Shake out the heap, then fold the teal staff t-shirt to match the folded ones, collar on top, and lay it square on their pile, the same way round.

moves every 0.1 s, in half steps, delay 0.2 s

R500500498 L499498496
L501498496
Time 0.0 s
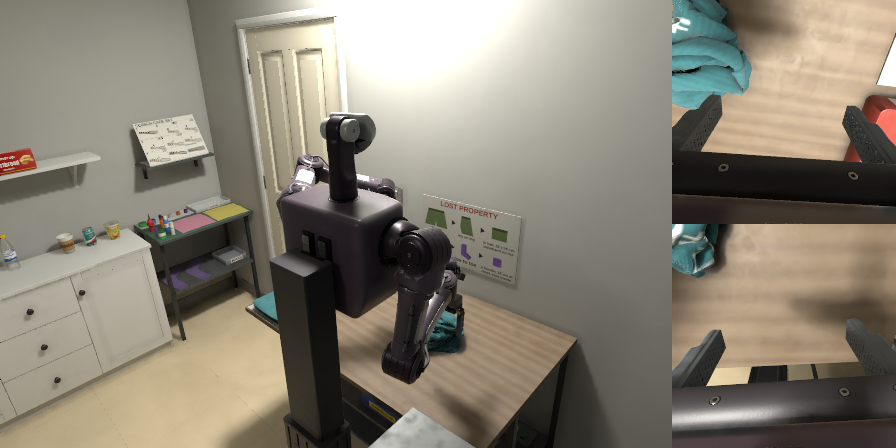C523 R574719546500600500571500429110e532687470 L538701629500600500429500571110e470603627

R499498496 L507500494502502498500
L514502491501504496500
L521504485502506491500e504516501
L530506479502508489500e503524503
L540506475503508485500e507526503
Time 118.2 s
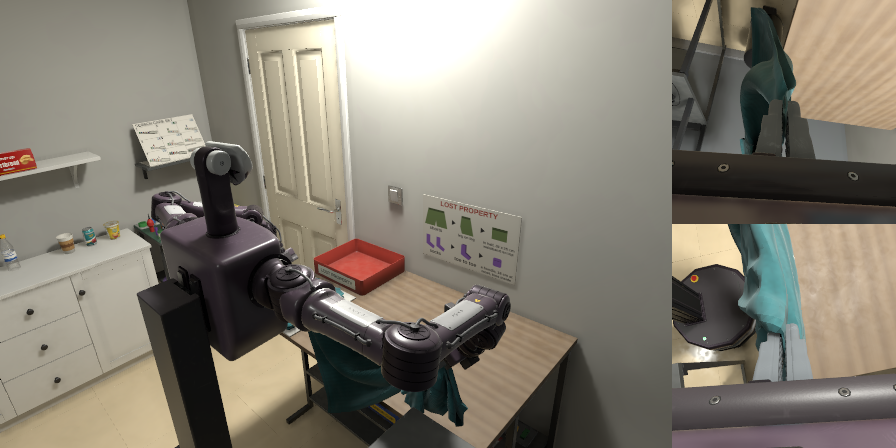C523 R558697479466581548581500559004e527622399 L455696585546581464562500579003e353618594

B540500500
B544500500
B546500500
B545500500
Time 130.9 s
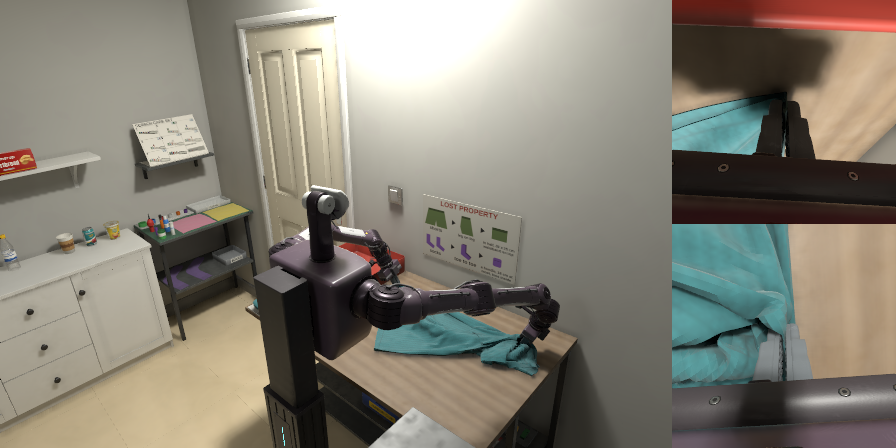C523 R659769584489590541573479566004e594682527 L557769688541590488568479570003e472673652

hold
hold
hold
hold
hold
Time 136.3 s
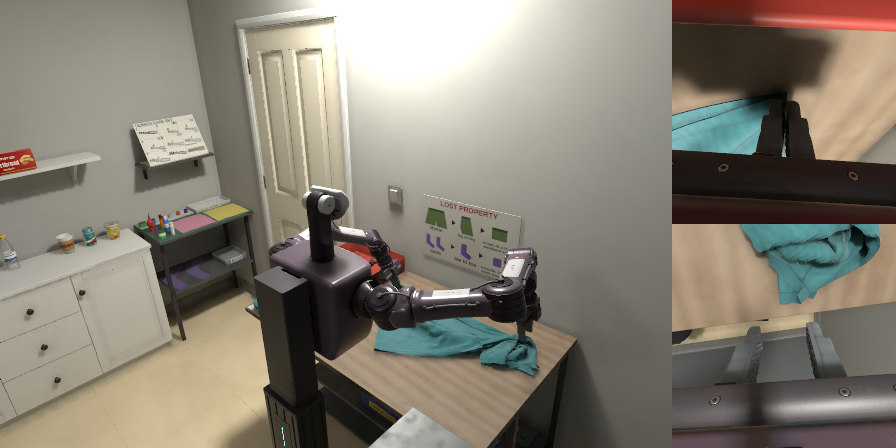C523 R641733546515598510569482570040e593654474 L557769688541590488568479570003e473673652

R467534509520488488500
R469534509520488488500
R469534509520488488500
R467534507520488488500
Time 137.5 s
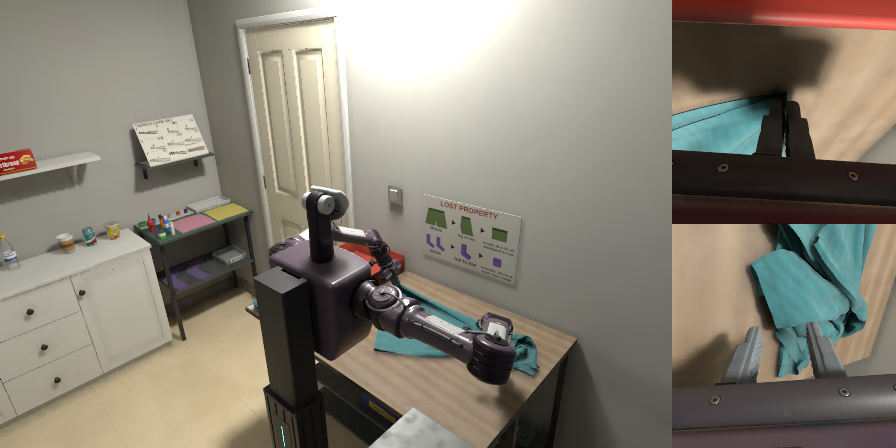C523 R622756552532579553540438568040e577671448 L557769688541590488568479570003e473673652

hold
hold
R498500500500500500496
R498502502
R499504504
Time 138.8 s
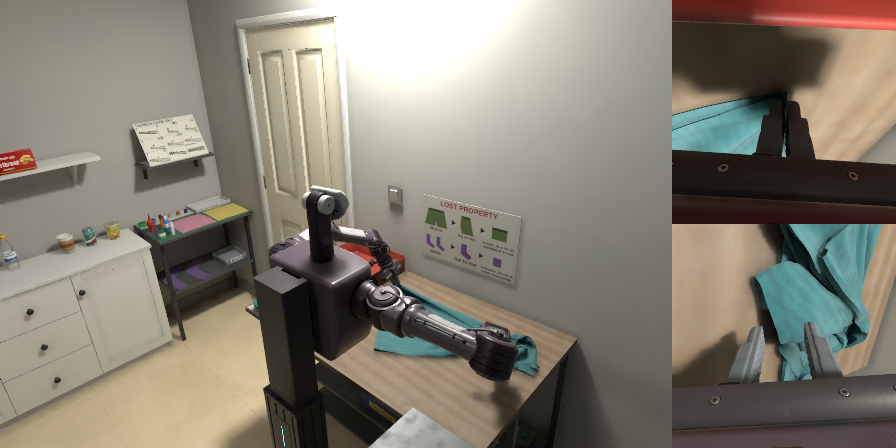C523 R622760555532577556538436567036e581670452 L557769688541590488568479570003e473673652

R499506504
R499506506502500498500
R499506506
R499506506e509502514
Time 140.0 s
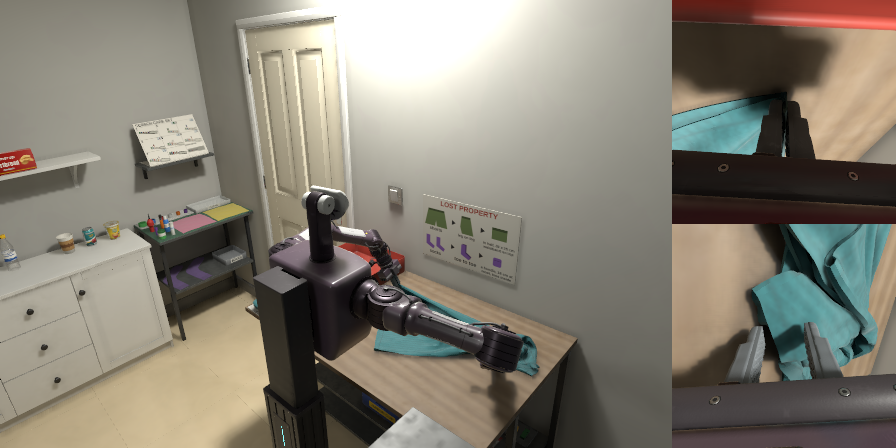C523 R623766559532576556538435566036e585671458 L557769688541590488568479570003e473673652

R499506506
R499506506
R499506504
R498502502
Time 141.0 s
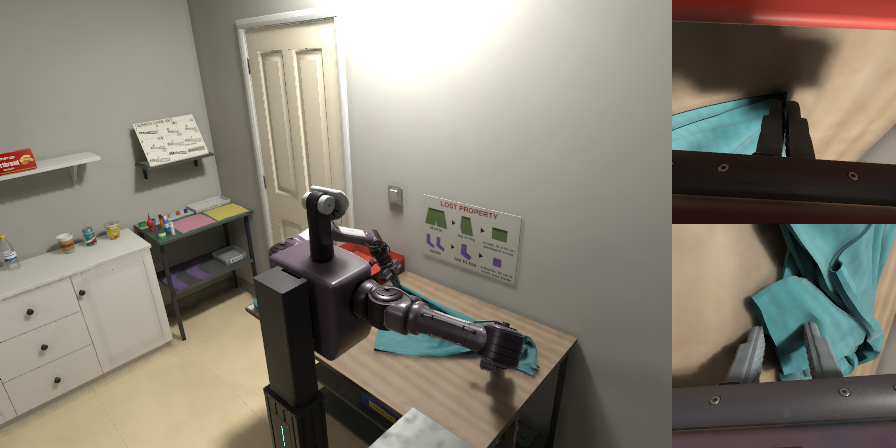C523 R624769561532576556538435566036e587672461 L557769688541590488568479570003e473673652

R498498498
hold
R498498500500500500490
R498498500500500500490
R498498500500500500492
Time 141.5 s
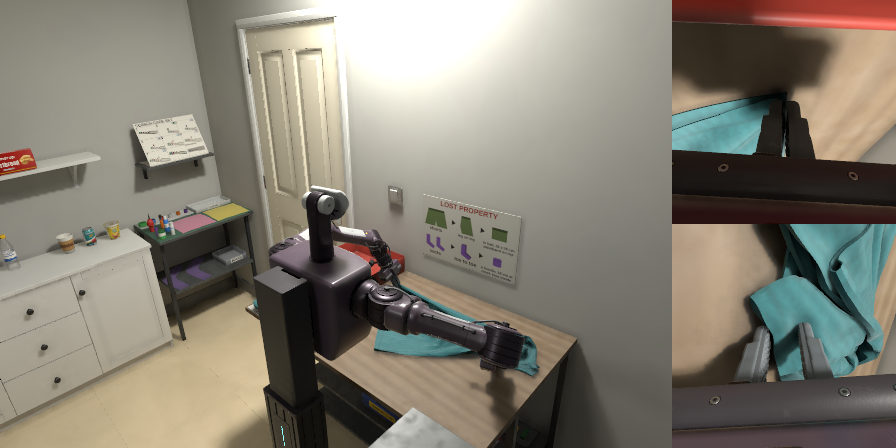C523 R624769561532576556538435566019e587672461 L557769688541590488568479570003e473673652

R498498498500500500492
R498498498500500500495
hold
hold
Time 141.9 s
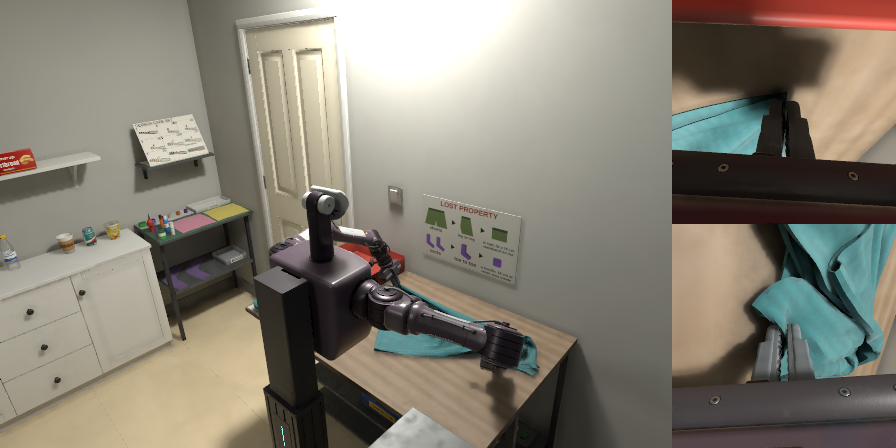C523 R624769561532576556538436566004e587672461 L557769688541590488568479570003e473673652

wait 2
R498490498498502500500
R495480495497502503500
R492464491495502507500
R489450488492502510500
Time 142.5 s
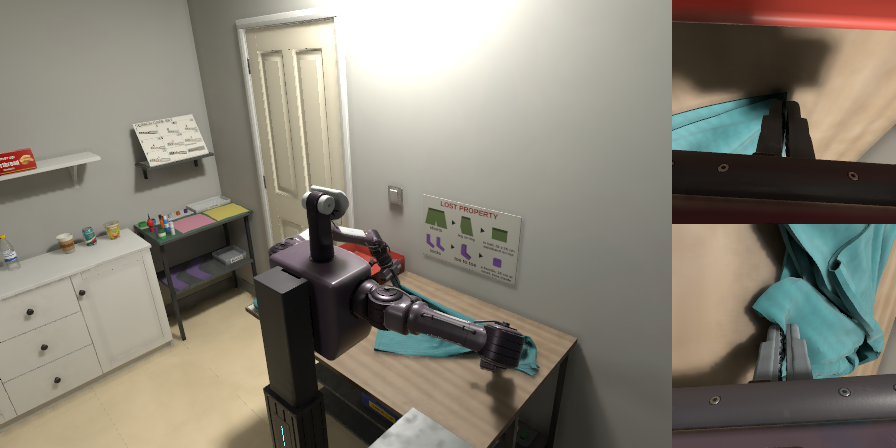C523 R623768561532577555539436567004e587671460 L557769688541590488568479570003e473673652

R486442483488504513500
R481442477487506515500
R479450476487506517500
R476462474487504517500
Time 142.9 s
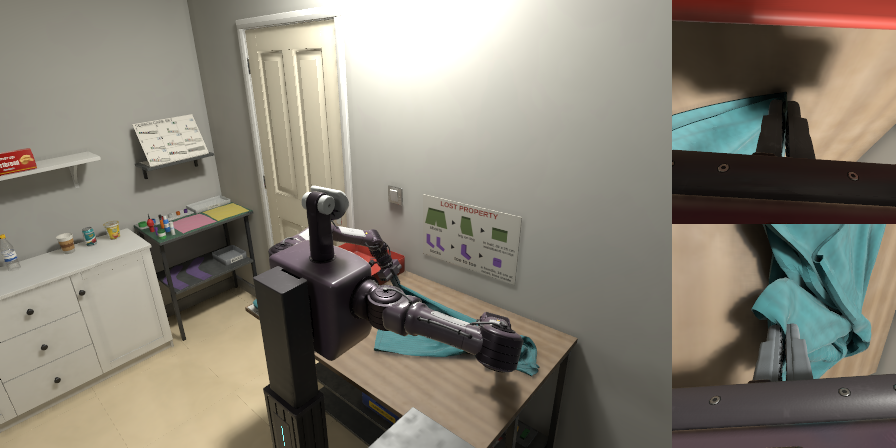C523 R621757558527583549546444569004e584669456 L557769688541590488568479570003e473673652

R471472471490504519500
R468476466490506519500
R463478463492506518500
R459482460492506518500
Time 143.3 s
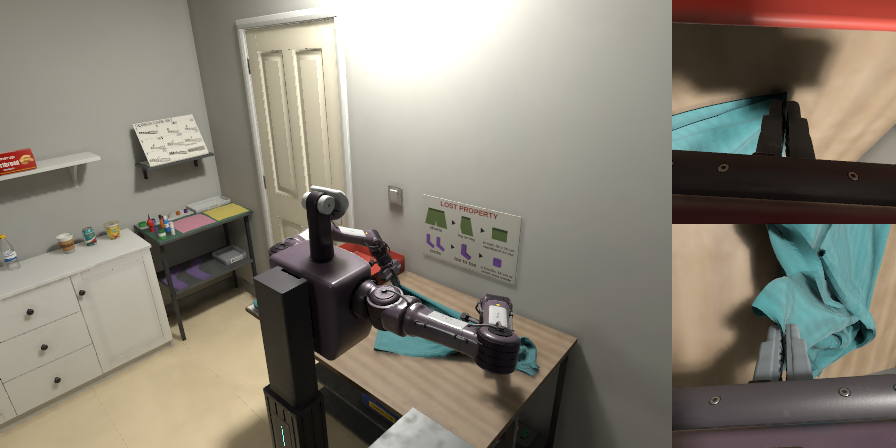C523 R616749552517590541555457571004e582669453 L557769688541590488568479570003e473673652

R454484455492506518500
R451486451492506518500
R448488448492506518500
R446490446492506518500
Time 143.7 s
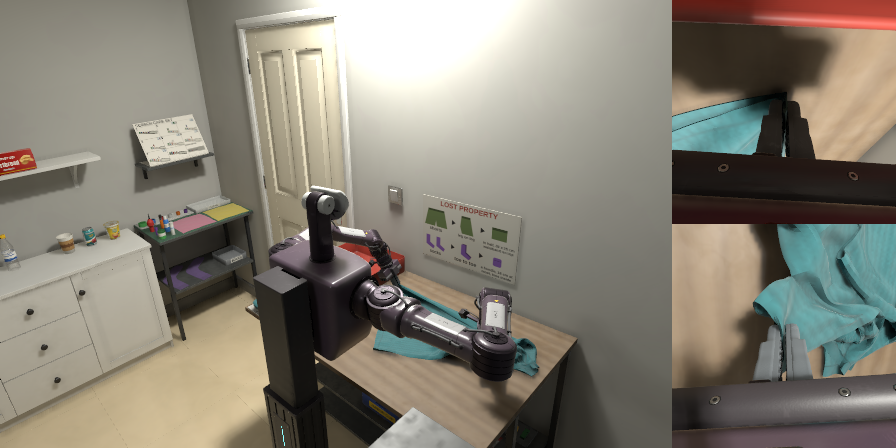C523 R607746542506593535563469571004e577670448 L557769688541590488568479570003e473673652

R446494448493504516500e471514478
R452496455493504514500e475514481
R465496469496502511500e485506489
R477498480497502507500e493504495
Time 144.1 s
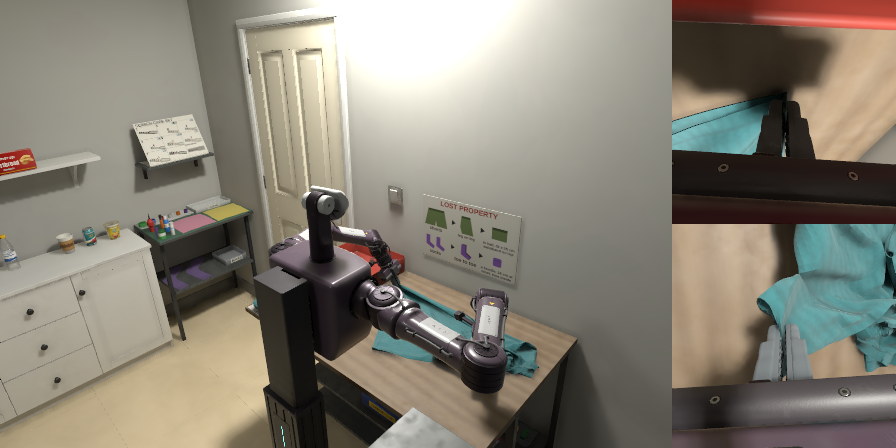C523 R595744531496595530570481569004e569673442 L557769688541590488568479570003e473673652

R488500490
hold
R498498498
hold
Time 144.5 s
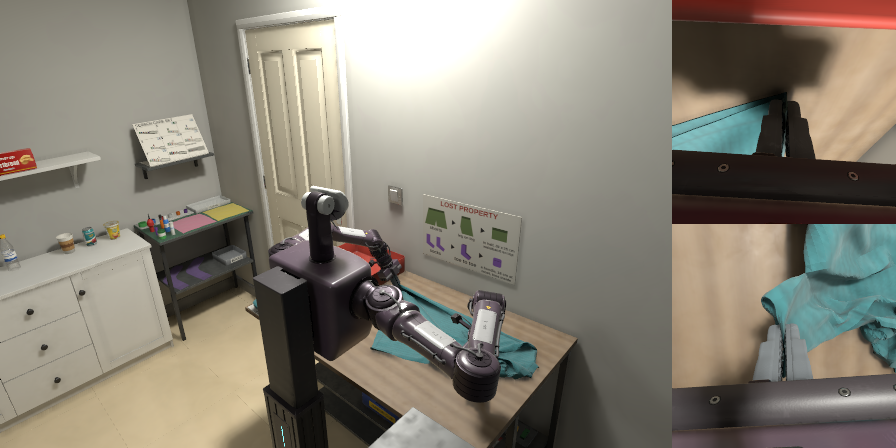C523 R591744527492596528571485569004e567673440 L557769688541590488568479570003e473673652

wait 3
R500498500
hold
R498498498
hold
hold
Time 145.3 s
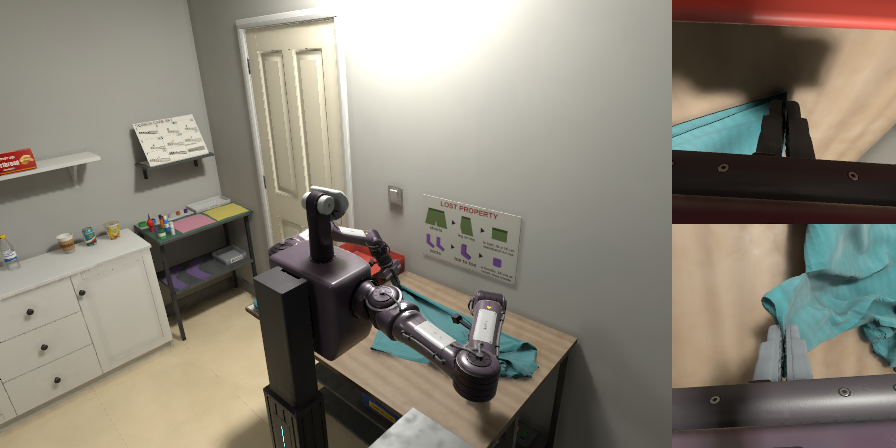C523 R592744527492596528571485569004e567673440 L557769688541590488568479570003e473673652

L498498498500500500530
hold
hold
hold
hold
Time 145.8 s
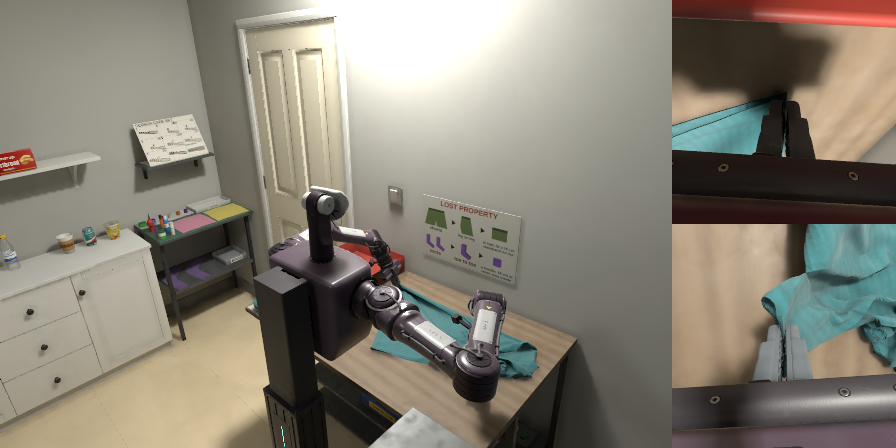C523 R592744527492596528571485569004e567673440 L557769688541590488568479570013e473673652

hold
hold
hold
hold
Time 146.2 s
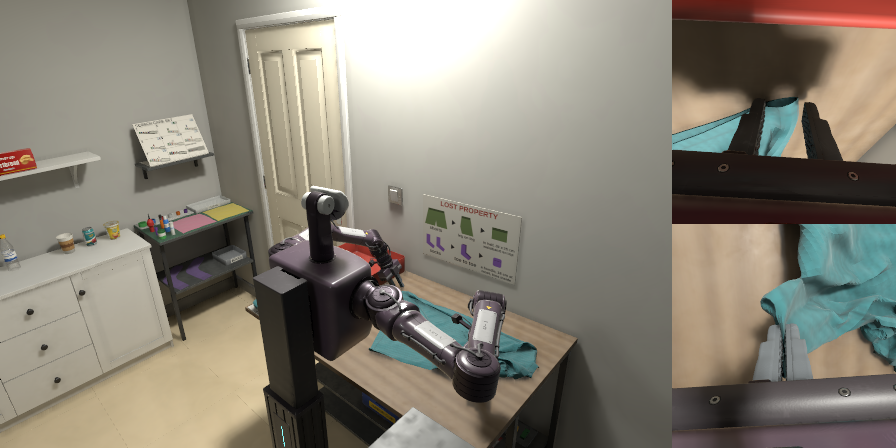C523 R592744527492596528571485569004e567673440 L557769688541590488568479570033e473673652

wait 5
L495490503
L493478508
L492462512
L489448515
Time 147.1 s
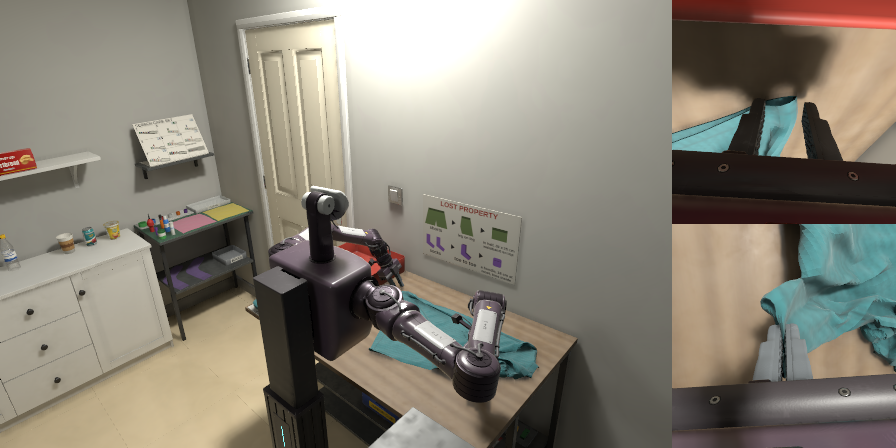C523 R592744527492596528571485569004e567673440 L557767689541590488568479570033e473672652

L488440511500498502500
L489442504501496506511
L487446495502496510500
L481450486502494512500
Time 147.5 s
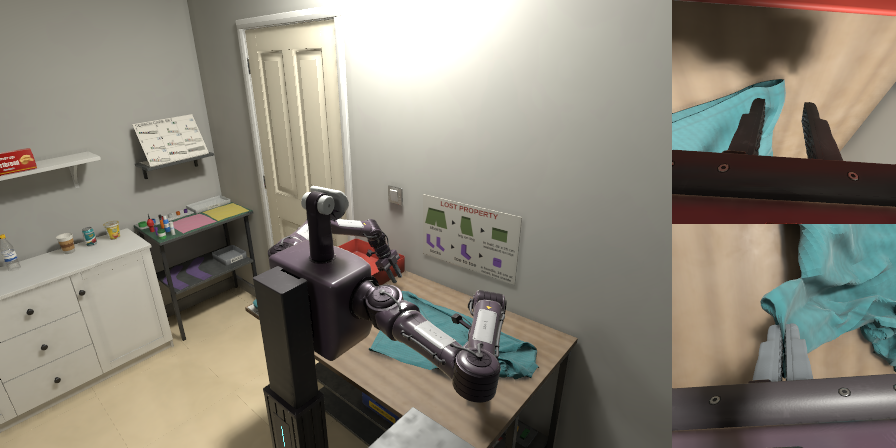C523 R592744527492596528571485569004e567673440 L555755691539591489567480571033e470665653

L475452477502492512500
L469452470502492512500
L463454459502494512500
L459458449502494512500e469462500
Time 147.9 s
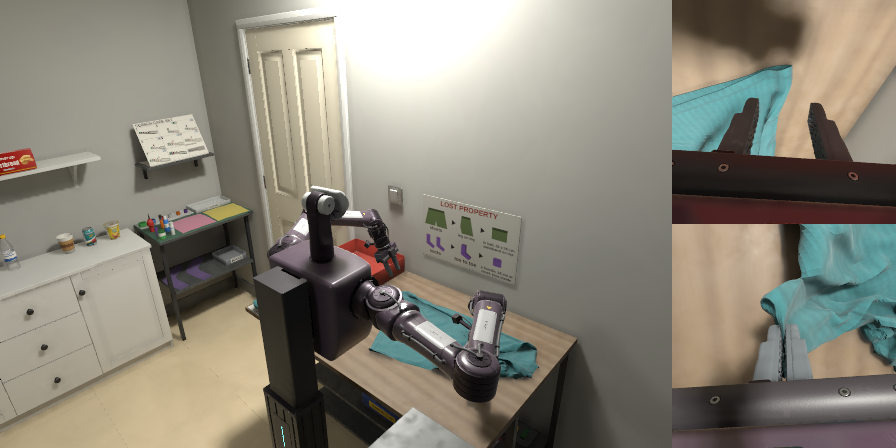C523 R592744527492596528571485569004e567673440 L550744687532595493565484575044e465656654

L455462442502492512500e465462499
L451466433502492512500e463466498
L447472421503494514500e463476498
L445476416503494514500e465480497
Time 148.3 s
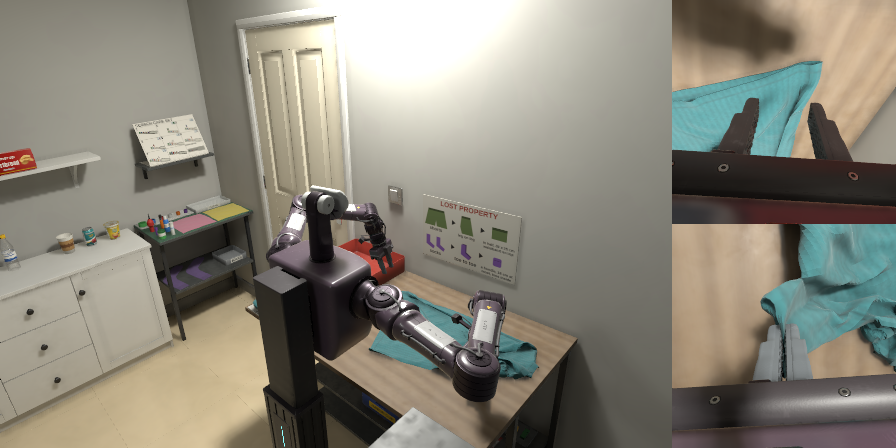C523 R592744527492596528571485569004e567673440 L541735674524597497561487578044e455648654

L449482415502494512500
L455488422502494510500
L467494442499496506500
L480496461499498504500
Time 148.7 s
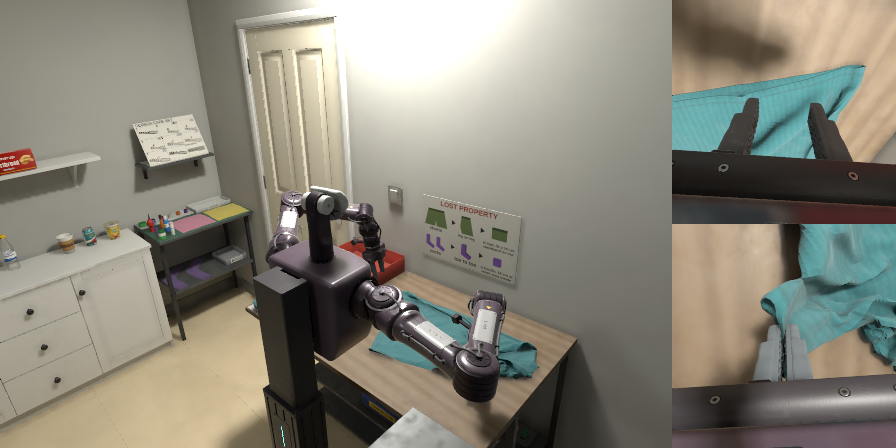C523 R592744527492596528571485569004e567673440 L530731656515599501559490580044e447644653

L490500482
hold
hold
hold
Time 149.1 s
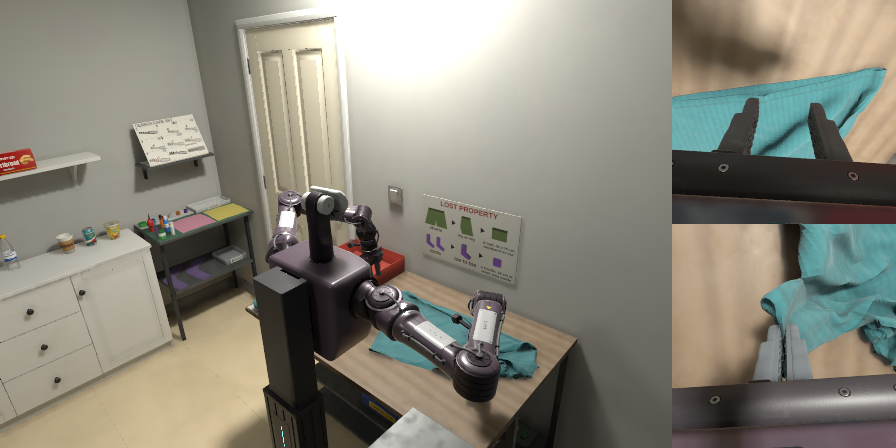C523 R592744527492596528571485569004e567673440 L528731651513599501558491581044e446644653

L496498499
hold
L497502495
L498506488
L497512474500498502500
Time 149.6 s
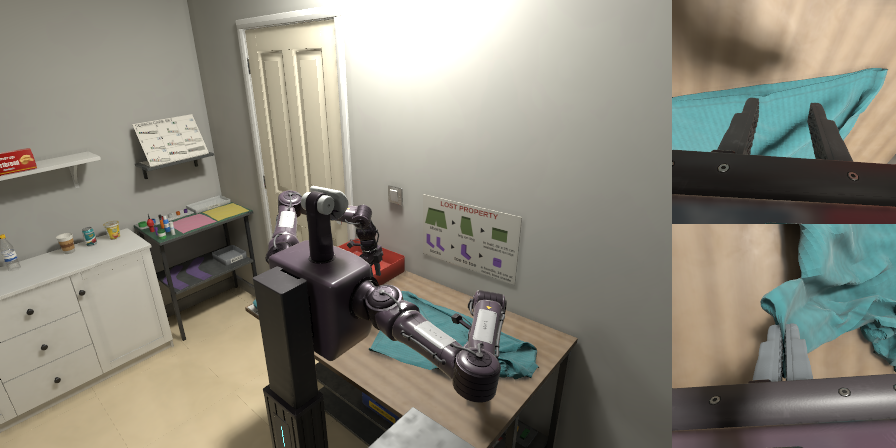C523 R592744527492596528571485569004e567673440 L527731651513599501558492581044e446644653

L493520457
L492528442498496502500
L492534434499494504500e531504500
L491536428499496504500
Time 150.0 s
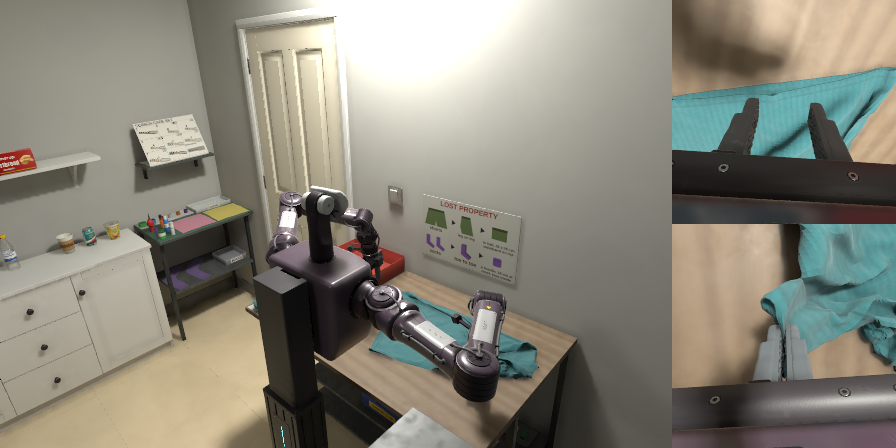C523 R592744527492596528571485569004e567673440 L527735644512599501557492582044e449646654

L491536426499496504500
L491536426499496504500
L491536428499496504500
L491536428498496502500
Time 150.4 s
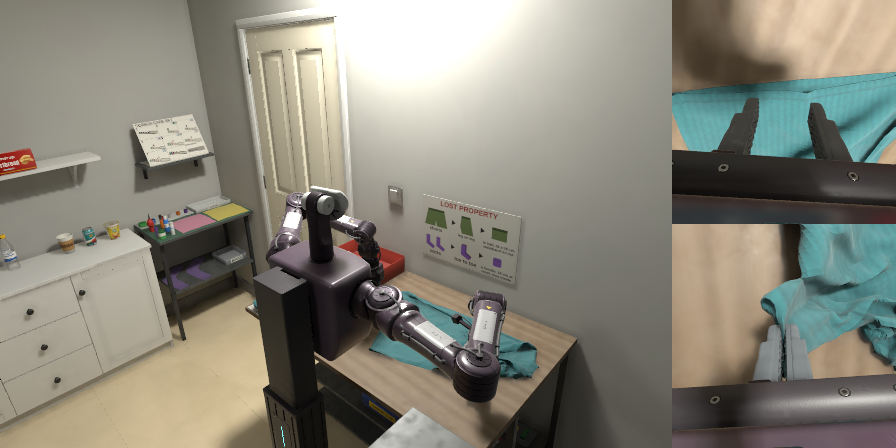C523 R592744527492596528571485569004e567673440 L525743628508600501554495584044e457648653

L491536426498496502500
L491536426499496504500e559514488
L491538428499496504500
L491538428499494504500
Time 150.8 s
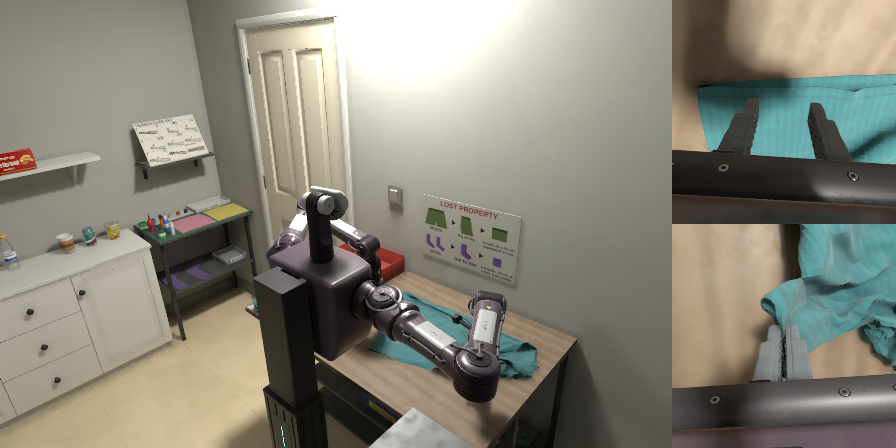C523 R592744527492596528571485569004e567673440 L524752611505600500551497586044e469652651

L491536426
L489534431500496502500
L491530440499496504500
L494522452
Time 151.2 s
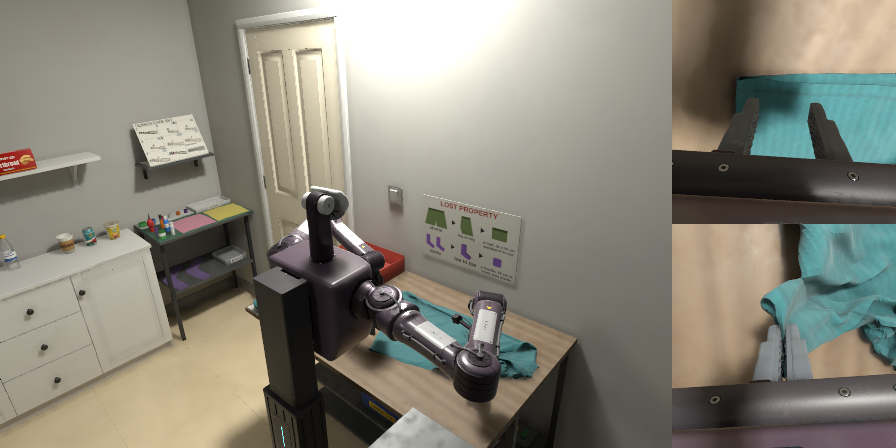C523 R592744527492596528571485569004e567673440 L522760595502600500548499587044e483658646

L495514468500498500500
L495508485500498500500
hold
hold
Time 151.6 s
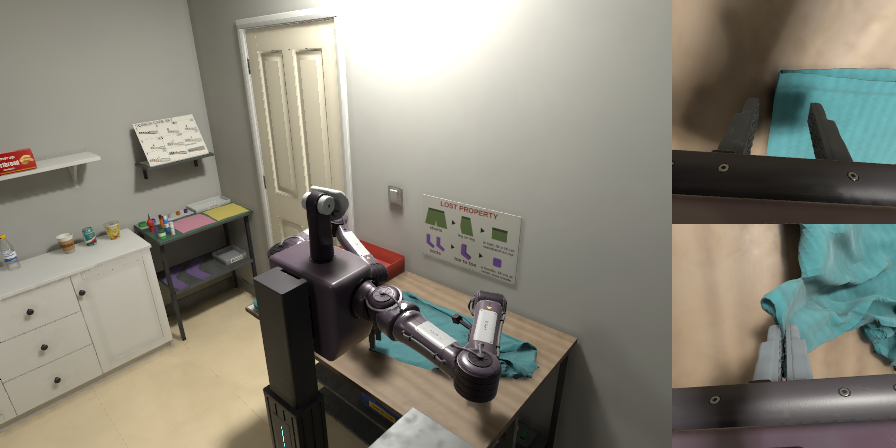C523 R592744527492596528571485569004e567673440 L521765586500600500546500589044e489662643

hold
hold
hold
hold
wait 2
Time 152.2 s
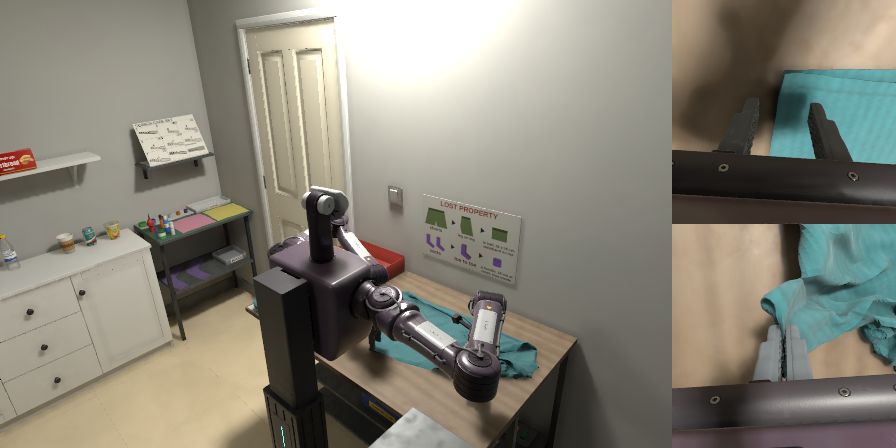C523 R592744527492596528571485569004e567673440 L521765586500600500546500589044e489663643

L498502502
L498508502
L497514505
L497520505e502506500
L497522507
L497522507
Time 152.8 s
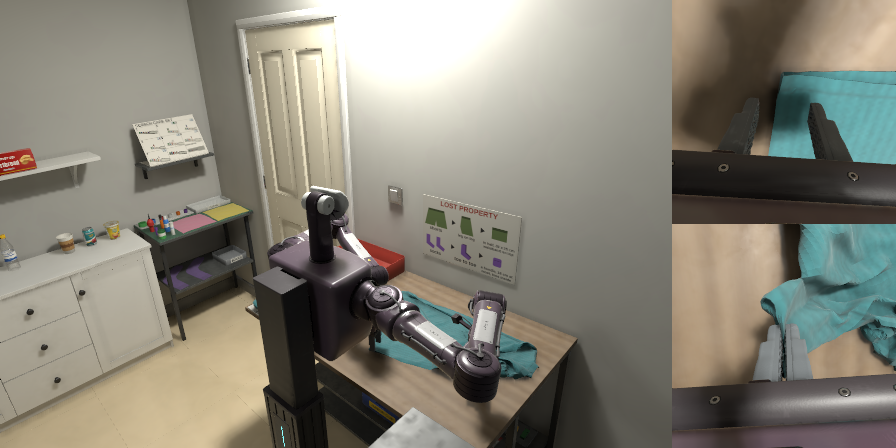C523 R592744527492596528571485569004e567673440 L521768587500600500546500589044e489664643

L497516503500502500500
L497508503
hold
L498500500
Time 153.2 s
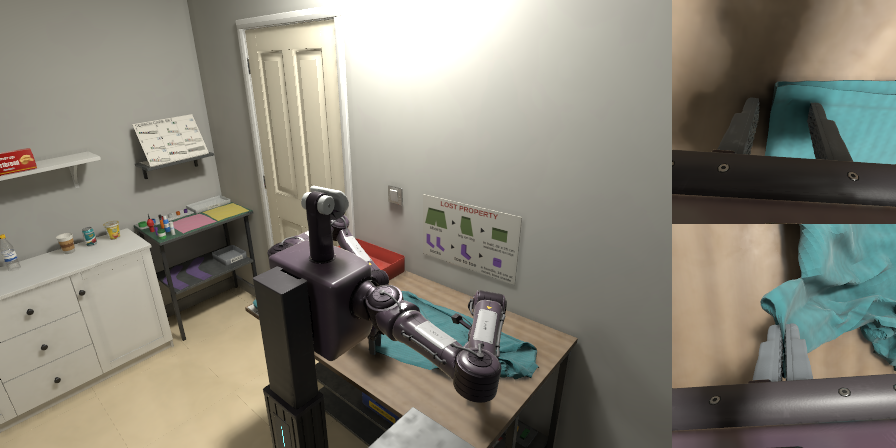C523 R592744527492596528571485569004e567673440 L521772587500600500547500588044e489666643

hold
hold
L498500500500500500489
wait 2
L498498498
hold
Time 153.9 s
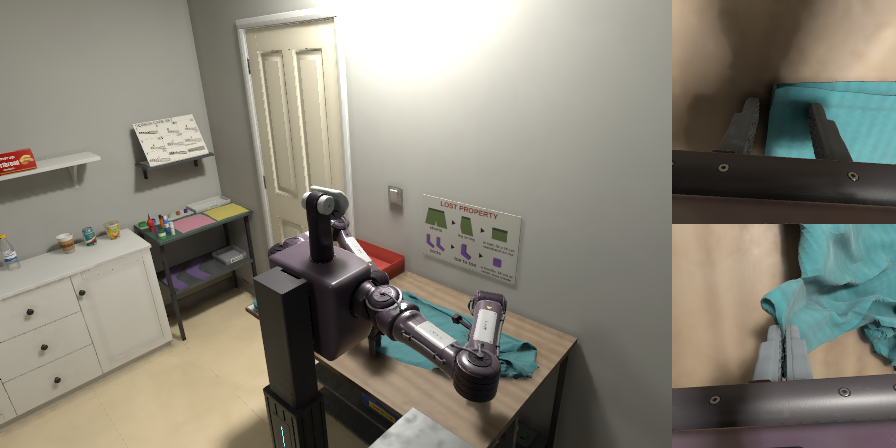C523 R592744527492596528571485569004e567673440 L521772588500600500547500588042e489666643

hold
L498500500500500500489
hold
hold
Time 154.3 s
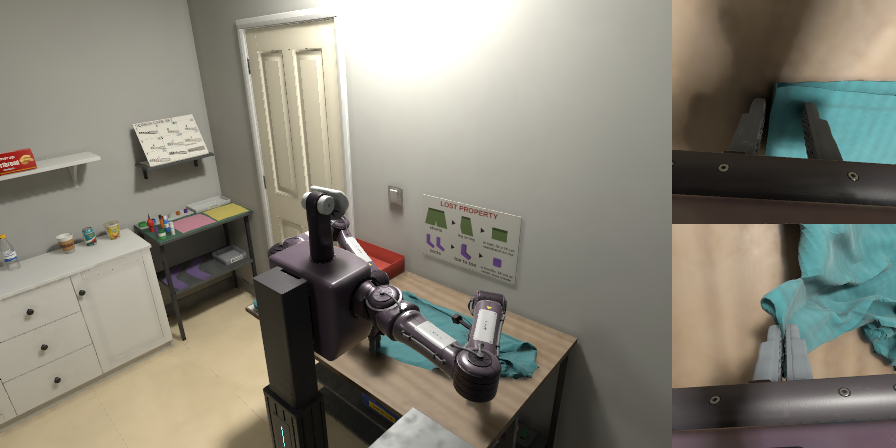C523 R592744527492596528571485569004e567673440 L521772588500600500547500588022e489666643

L496502501
L496502501500500500489
hold
L498502498
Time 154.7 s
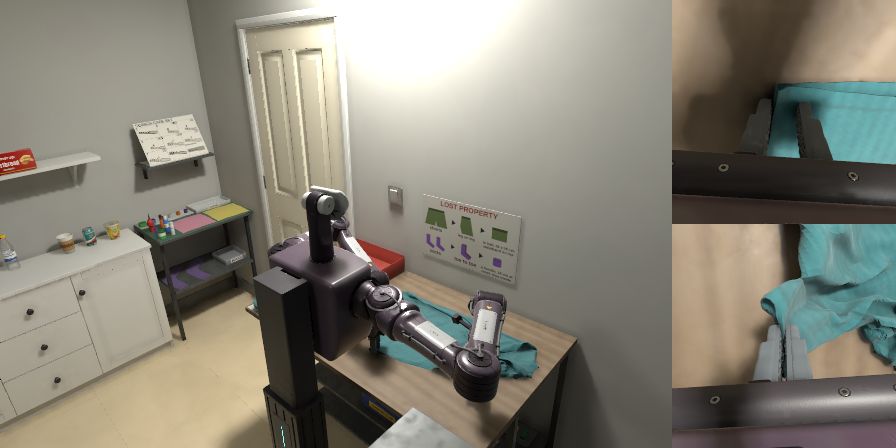C523 R592744527492596528571485569004e567673440 L521773588499600500547500588011e489666643

hold
L498502500500500498494
L498502500500500498494
hold
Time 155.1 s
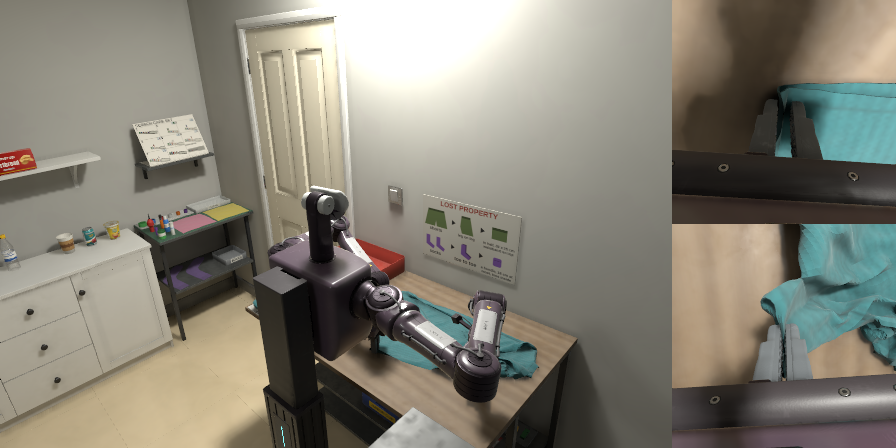C523 R592744527492596528571485569004e567673440 L521773588500600500547500588003e489667643

L498502500
L498504500
hold
hold
L498502500
hold
hold
hold
hold
hold
hold
hold
L498504500
hold
L498502500
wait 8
L498504500
hold
hold
L498502500
hold
hold
hold
hold
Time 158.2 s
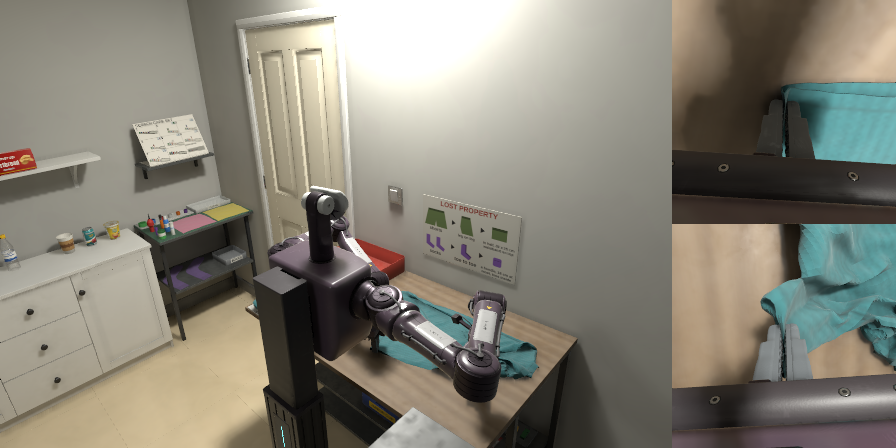C523 R592744527492596528571485569004e567673440 L521773588500600500547500588003e489667643

hold
L498504500
hold
hold
L498502500
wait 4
L496504501
hold
hold
hold
L498502500
hold
hold
hold
L496504501
hold
hold
L498502500
L498498500
Re505486503 L496492501e503492497
Re505478505 L496484499e503484497
R496500501e507474505 L498478498e503480497
R498500498500500500500e507470505 L498474498e503476497
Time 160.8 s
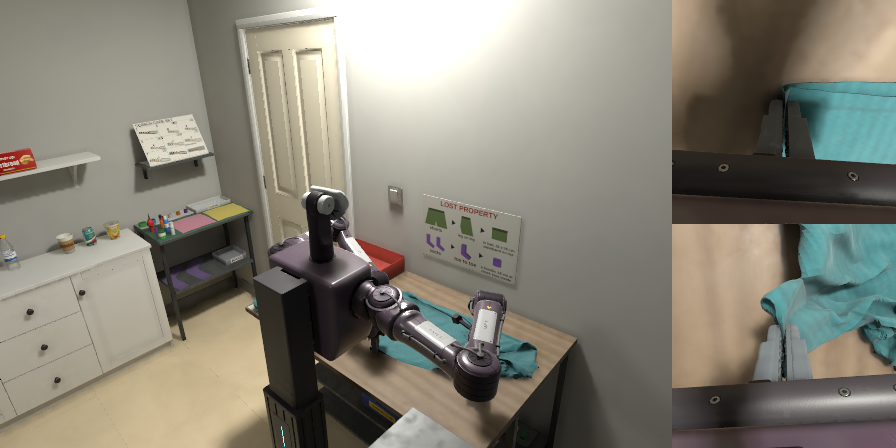C523 R592744527492596528571485569004e568671441 L521772588500600500547500588003e489665643

R498500498e507470505 L498470498e502472500
Re508468507 L498464500e500468500
Re509464506 L498462500e502464500
Re509464506 L498462500e502464500
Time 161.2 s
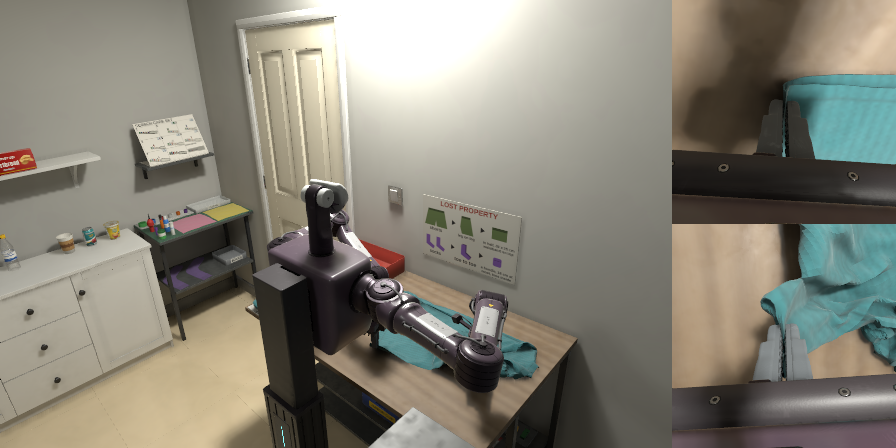C523 R592744527492596528571486569004e568664441 L521766587500600500547500588003e489658643

Re509468506 L496464501e502468502
Re510464508 L496462501e500468500
Re512458510 L498462500e502464500
Re515456511 L498460500e502462498
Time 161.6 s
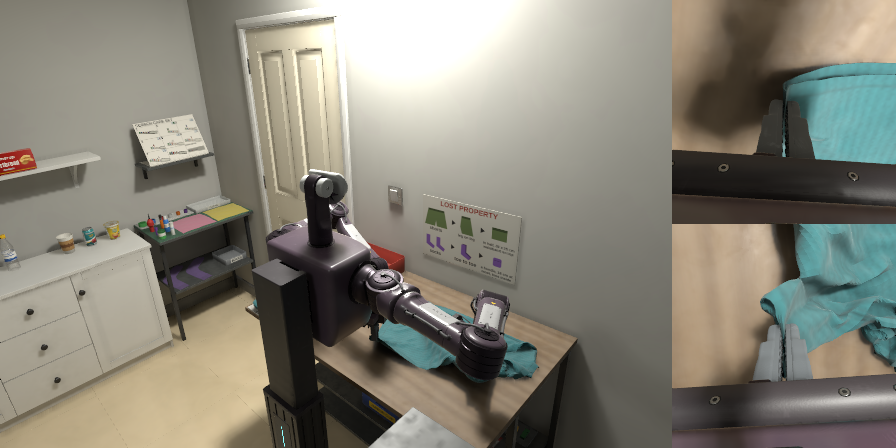C523 R592744527492596528571486569004e570656442 L521757588500600500547500588003e489650643

Re515458511 L498462500e502464500
Re515462513 L498462500e502464500
Re517460515 L496464501e502464498
Re517460515 L496466501e503466497
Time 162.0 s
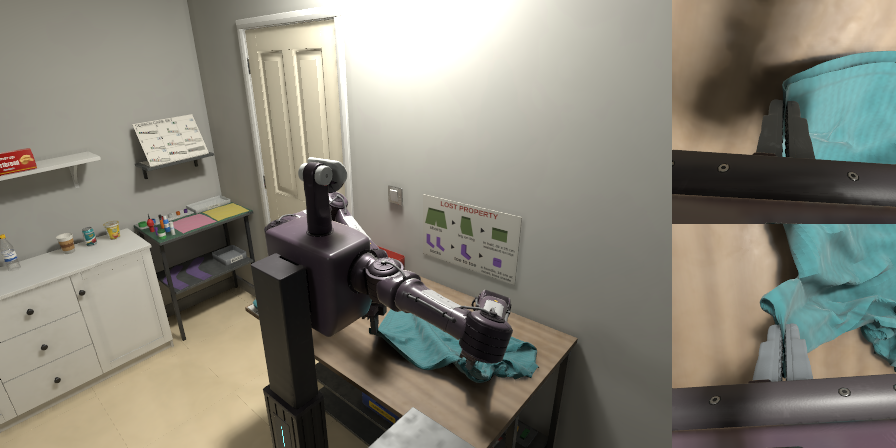C523 R592744527492596528571486569004e572647444 L521749588500600500547500588003e489642643

Re517464515 L498470500e503470497
R496496499e515466515 L498474498e503474497
Re515472513 L496480499e503480497
Re511482512 L496484501e502486498
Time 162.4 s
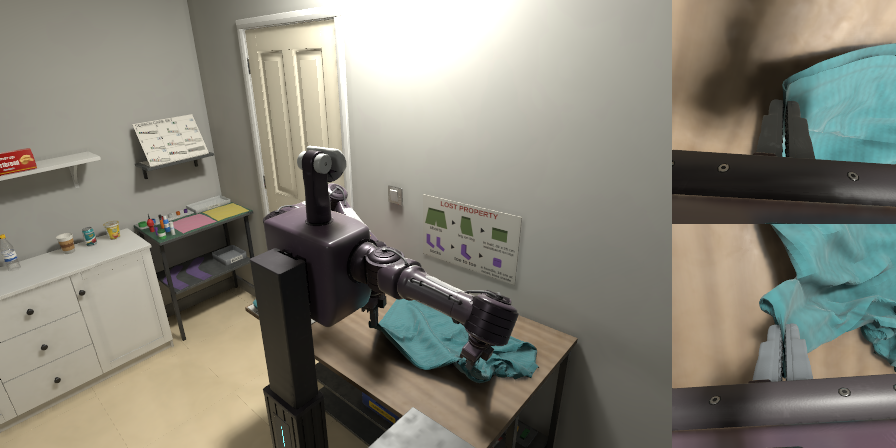C523 R592744527492596528571486569004e576639447 L521742588500600500547500588003e489635643

L498490498
L498494498
hold
hold
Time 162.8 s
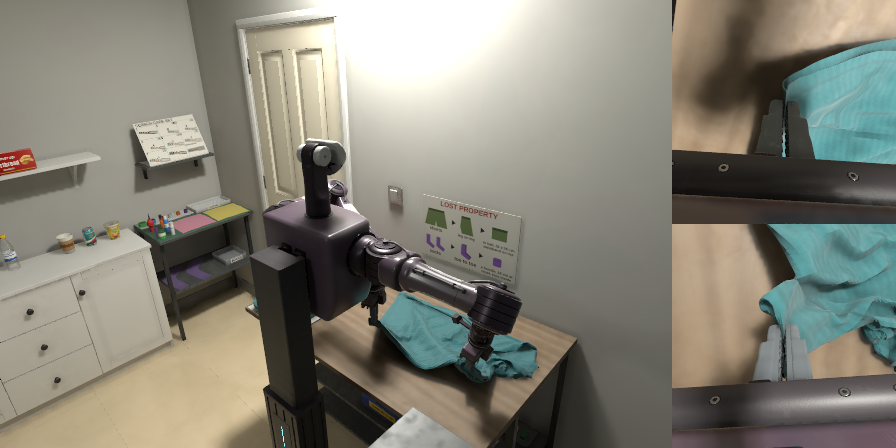C523 R592744527492596528571486569004e577636448 L521739588500600500547500588003e489633643

hold
hold
R492492500 L493498504
R481488498498500500500 L485498507500502498500
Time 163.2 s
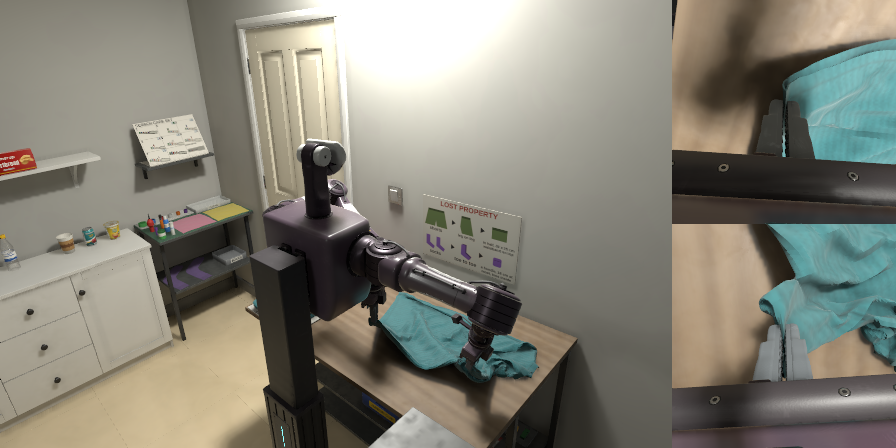C523 R592744527492596528571486569004e577636448 L521739588500600500547500588003e489633643

R467482497496500501500 L474498512497504497500
R456476497496498501500 L463498518497506495500
R446474497496498501500 L456500524496508493500
R441478494494498501500 L452500524496508493500
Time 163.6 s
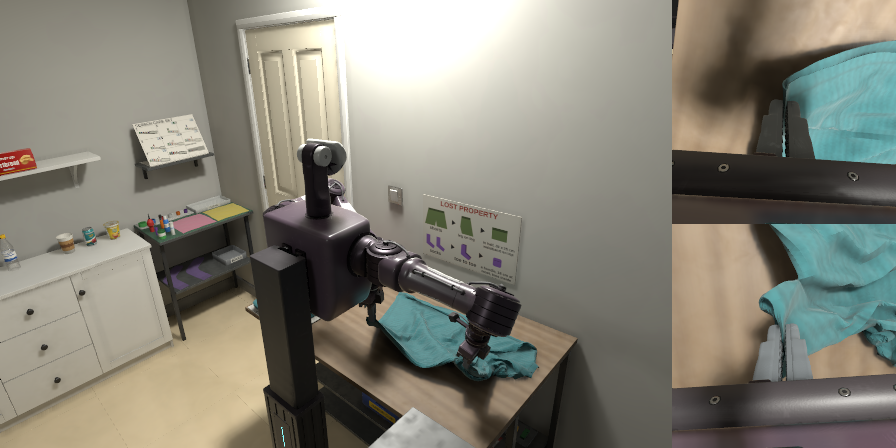C523 R587741526491596527571487569004e574636446 L518739590502600498549500587003e483632647

R441482492494498501500 L454498522496508493500e438492527
R443486494494498501500 L456498522494508493500e432488525
R447492493 L455500520494508493500e415504524
R449496492496498501500 L455500520496508493500e403524525
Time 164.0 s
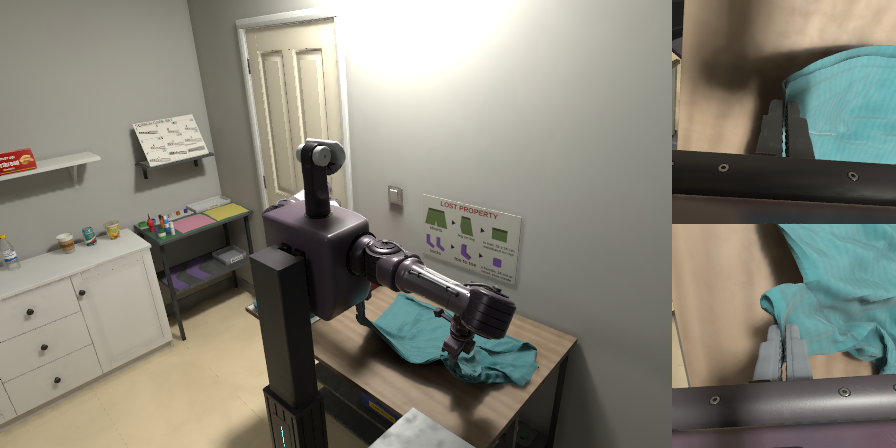C523 R575737525491597523570490571004e572635444 L508739595507600495554500584003e468630653

R449496492494498501500 L453502518497508495500e403526514
R449500490494498501500 L453510518497508497500e409524507
R451510492494496501500 L453520520500508498500e412532500
R453520492497494503500 L453526520500508498500e406538491
